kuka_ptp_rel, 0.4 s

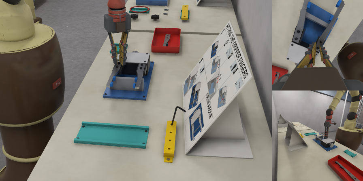R joints -9 2 39 109 0 29 58, 455 66 91, 0 0 -100, -76 -65 0, 14. Torso joints 254. Base. Camera 984 -1097 691, -32 80 -50, 93 36 -1

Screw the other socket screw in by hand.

PTP_REL {A1 -0.33, A2 0.06, A3 -0.12, A4 -0.06, A5 -0.23, A6 0.14, A7 -22.91}
